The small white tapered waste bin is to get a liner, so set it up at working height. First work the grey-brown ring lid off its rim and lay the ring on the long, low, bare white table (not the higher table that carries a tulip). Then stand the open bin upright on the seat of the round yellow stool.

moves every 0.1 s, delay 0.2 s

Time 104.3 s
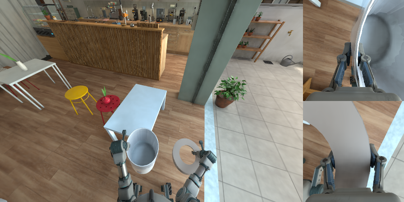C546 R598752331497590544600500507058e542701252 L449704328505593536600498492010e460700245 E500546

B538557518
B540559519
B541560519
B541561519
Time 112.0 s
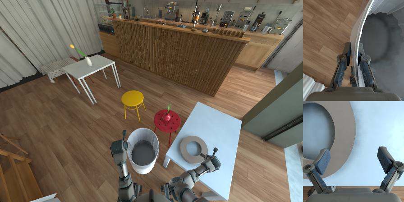C546 R621753316527590535581499441096e534696262 L450704328505593536600498492010e461700245 E500546

R500494491
hold
hold
hold
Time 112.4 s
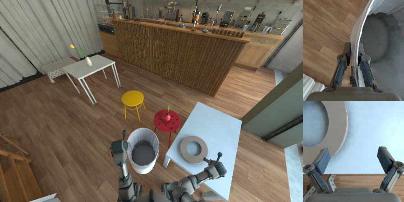C546 R621747308527590535581499441096e531697259 L450704328505593536600498492010e462700245 E500546

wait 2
B502503498
B505507495
R499497500 B508513492
B512518489
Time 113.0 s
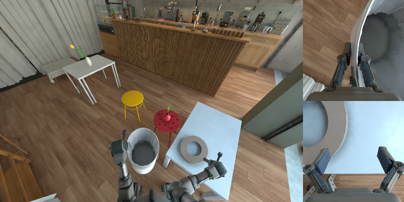C546 R621747308527590535581499441096e531697259 L450704328505593537600498492010e461700245 E500546

B515523486
B518527483
B521531480
B525535477
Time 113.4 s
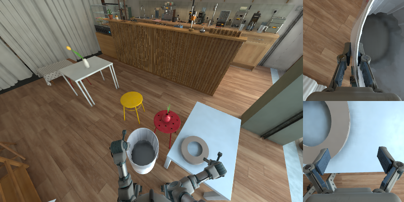C546 R619747308527590535581499441096e529697259 L449704328505593536600498492010e459700246 E500546

B528539475
B530543472
B532547470
B535550468
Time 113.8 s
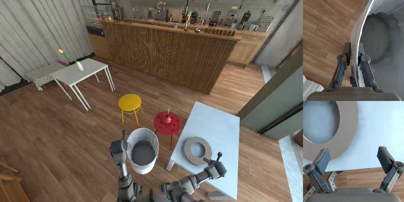C546 R620747308527590535581499441096e530697259 L449704328505593536600498492010e460700246 E500546

B537552466
B539555465
B540557463
B541558462
